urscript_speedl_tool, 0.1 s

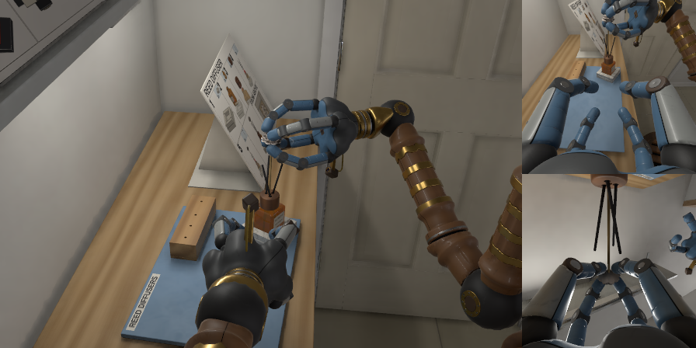R 34 533 981, -94 0 -35, 25 -70 -67, 23, tips 0 -21 178, 20 0 177, 0 22 177, -23 0 178. L 5 601 716, 10 41 91, 73 -65 21, 60, tips 0 40 179, 40 0 179, 0 -40 179, -40 0 179. Camera 787, 1 53 85, 100 -2 0

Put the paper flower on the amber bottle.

speedl(in_tool([0.016, -0.012, 0.004, 0.00, 0.00, 0.00]), a=5) # right
rq_move(229) # right
set_thumb([0.000, 0.000, 0.000]) # right
set_index([0.000, 0.000, 0.000]) # right
set_middle([0.000, 0.000, 0.000]) # right
set_ring([0.000, 0.000, 0.000]) # right
speedl(in_tool([0.000, 0.000, 0.000, 0.00, 0.00, 0.00]), a=5) # left
rq_move(176) # left
set_thumb([0.000, 0.000, 0.000]) # left
set_index([0.000, 0.000, 0.000]) # left
set_middle([0.000, 0.000, 0.000]) # left
set_ring([0.000, 0.000, 0.000]) # left
